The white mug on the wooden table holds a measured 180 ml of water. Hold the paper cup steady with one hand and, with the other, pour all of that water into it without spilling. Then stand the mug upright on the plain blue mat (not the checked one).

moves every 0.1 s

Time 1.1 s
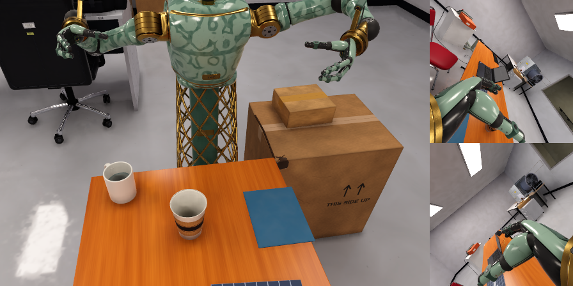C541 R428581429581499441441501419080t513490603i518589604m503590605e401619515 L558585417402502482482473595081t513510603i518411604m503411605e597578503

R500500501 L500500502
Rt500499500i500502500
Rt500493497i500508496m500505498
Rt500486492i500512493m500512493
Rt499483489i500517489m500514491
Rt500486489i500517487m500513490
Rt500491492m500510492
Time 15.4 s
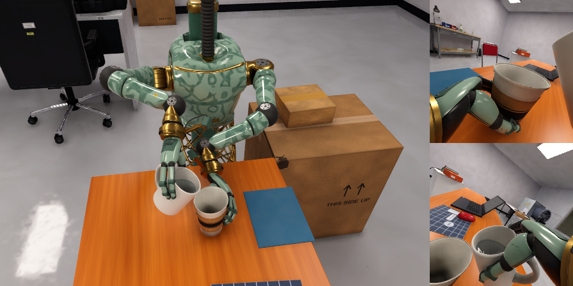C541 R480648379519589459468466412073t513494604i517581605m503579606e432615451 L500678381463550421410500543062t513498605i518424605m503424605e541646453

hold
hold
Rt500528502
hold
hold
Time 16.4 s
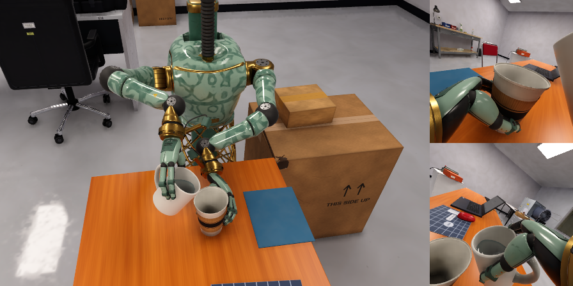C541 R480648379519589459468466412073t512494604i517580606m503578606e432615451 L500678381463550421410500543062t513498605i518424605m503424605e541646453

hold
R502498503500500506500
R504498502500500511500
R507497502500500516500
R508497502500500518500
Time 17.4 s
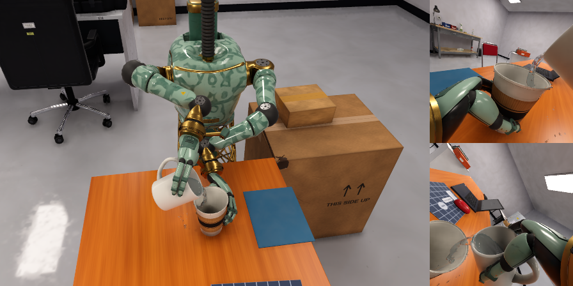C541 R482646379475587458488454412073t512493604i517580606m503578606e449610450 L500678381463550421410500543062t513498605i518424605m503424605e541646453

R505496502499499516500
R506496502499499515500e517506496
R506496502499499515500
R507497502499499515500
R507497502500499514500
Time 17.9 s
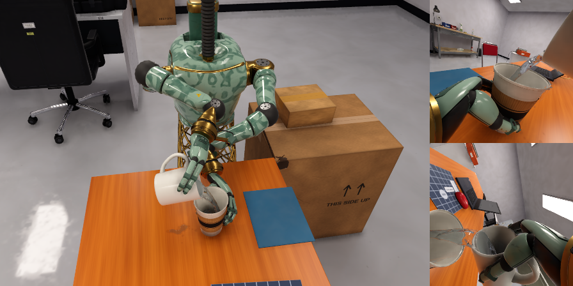C541 R484644379452576456503451413073t513493604i517580606m503578606e458610450 L500678381463550421410500543062t513498605i518424605m503424605e541646453

R508497502500500514500
R508497502499499515500
R509497503499499515500
R509497503499499516500
R511497502499499517500
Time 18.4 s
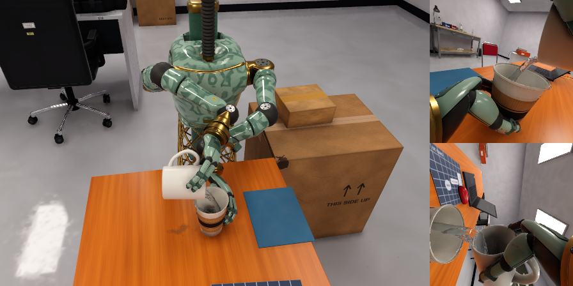C541 R488642379434559454518453414073t513493604i518580606m503578606e467612451 L500678381463550421410500543062t513498605i518424605m503424605e541646453

R511498502499499518500
R509498503499499515500
R507498503499499510500t499527502
R503499502500499505500
hold
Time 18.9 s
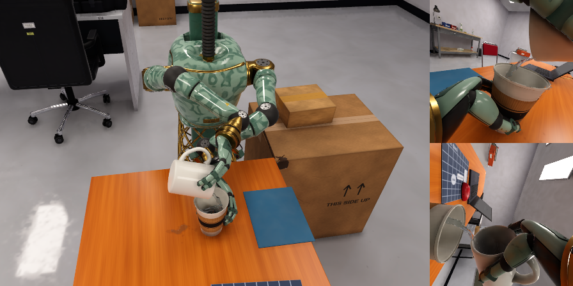C541 R492641379423542452529457415073t513493604i518580606m503578606e475615452 L500678381463550421410500543062t513498605i518424605m503424605e541646453

R499500502
hold
hold
hold
hold
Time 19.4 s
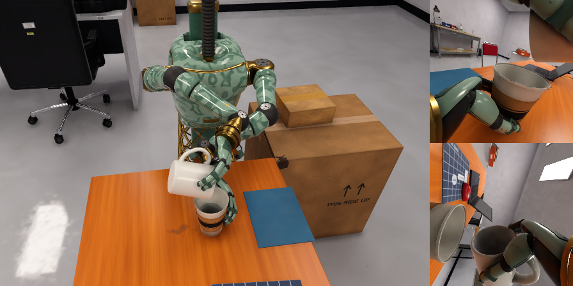C541 R492641379423542452530457415073t513493604i518580606m503578606e475615452 L500678381463550421410500543062t513498605i518424605m503424605e541646453

hold
hold
hold
hold
hold
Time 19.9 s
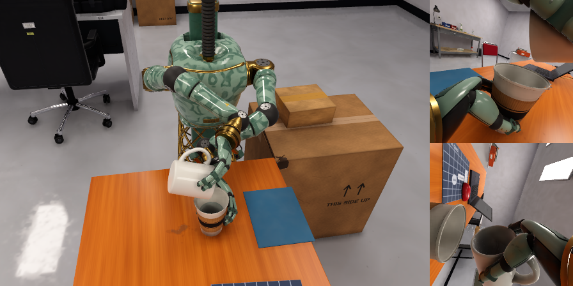C541 R492641379423542452530457415073t513493604i518580606m503578606e475615452 L500678381463550421410500543062t513498605i518424605m503424605e541646453

hold
hold
hold
hold
hold
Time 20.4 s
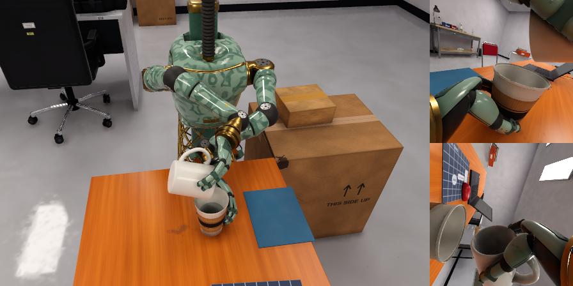C541 R492641379423542452530457415073t513493604i518580606m503578606e475615452 L500678381463550421410500543062t513498605i518424605m503424605e541646453

hold
hold
R498497502500499498500 Lt500497500i500502500
R496495502500497494500 Lt499500500i500499501m500498500
R494492501501495489500t498527502m501493500e481493496 Lt500507500i500494501m500492501
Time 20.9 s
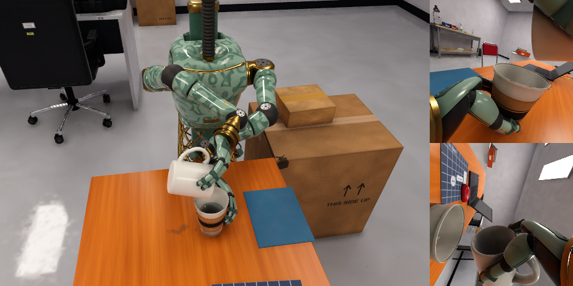C541 R492640379426545451530456415073t513493604i518580606m503578606e472614452 L500678381463550422410500543062t513498605i518423605m503424605e541646453

R493490501502494485500 Lt500511499i500488499m500487500
R493489500502494483500 Lt500511498
R496491499502494482500
R500492499503494482500 L501499502
R503492500504493483500 L502499503
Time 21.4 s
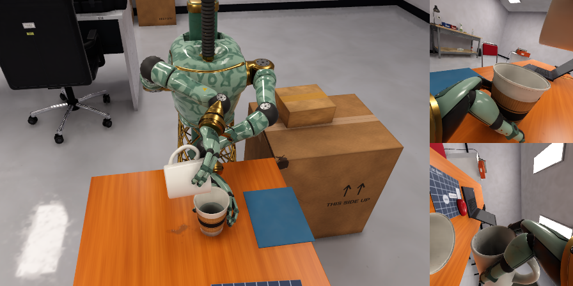C541 R490637378447566446525452416073t512493604i518579606m504578606e459608452 L500678381463550421410500543081t512510603i518411604m503411605e541646453

R507492500504493483500 L504498506
R510494500504494483500 L505497510
R513496500505494484500 L508496513
R516497500505494484500t501527503m499493500 L511496515
R520497501505494483500 L515496517
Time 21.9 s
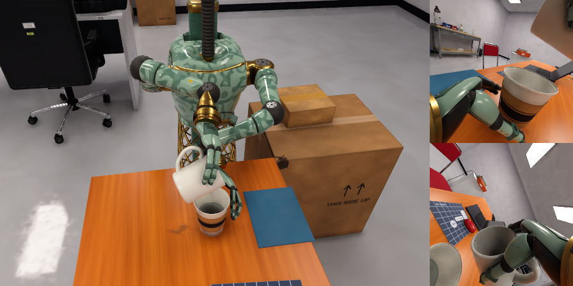C541 R496635377478583449520453414073t511493604i518579606m504578606e454608451 L502676386463550421410500543081t512510603i518411604m503411605e546645453

R522498501506493483500 L518496518501499500500
R523500502507493483500e502513491 L521497518502498499500
R523501503507494484500 L523497518502498499500
R523503503507494484500 L524498517502498499500
R524505504507494484500 L526500515503497499500e521501505
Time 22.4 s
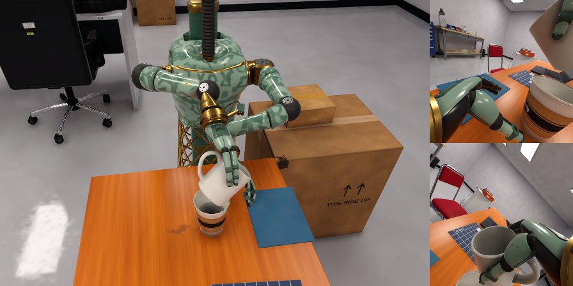C541 R510635377514591462516460410073t512492604i518579606m503578606e454612448 L514675396465552422409500540081t512510603i518411604m503411605e558642455

R525506506507495484500 L529500514504496498500e523501507
R526508507508495484500 L531500514504496498500
R527509508509494484500 L532500514504496498500
R527512508509494484500t502527503 L534500513505495498500
R528514509509495484500 L536499512505495498500
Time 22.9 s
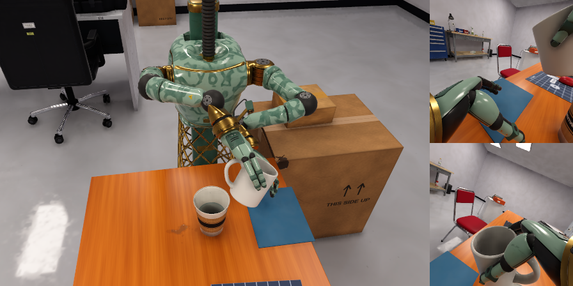C541 R526640381545587480515471406073t511493604i517579606m503578606e458619445 L532675403473559424406500534081t512510603i518411604m503411605e572640460

R528515511509495485500 L537499512505495498500
R527518512510494485500 L540497512504496498500
R525521512510494485500 L542495512504496498500
R521525511511495485500 L545493513504496499500e529498530
R517528511511496486500 L546491514503496499500e529499535
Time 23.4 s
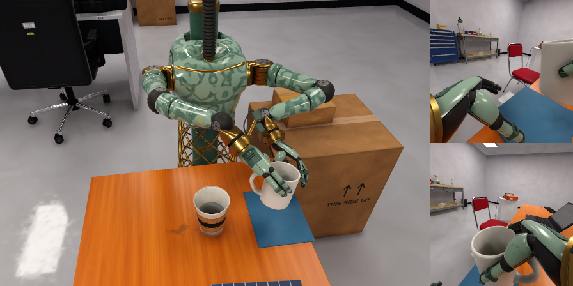C541 R541650386566575500518484403073t511492604i517579606m503578606e464629443 L552674409479565427404500527081t512510603i518411604m503411605e588637474

R512531509508497489500 L541490512502497499500e523499533
R507532507505498493500 L533490510
R501528505 L521492507
R498521504t503526503 L510495504
R498515503 L503498502
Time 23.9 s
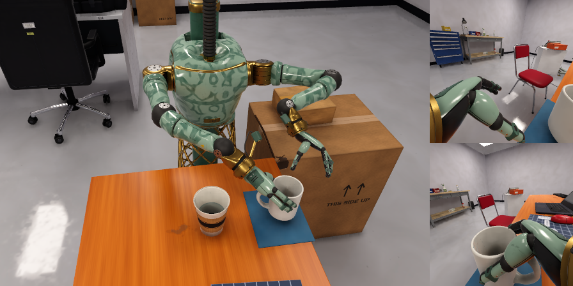C541 R547667389576564511521492402073t511493604i517579606m503578606e465640442 L571669415482567428403499524081t512510603i518411604m503411605e596637488

R498511503500500500500e504514501 Le500502499
R498507504e502511501
R497504503
hold
hold
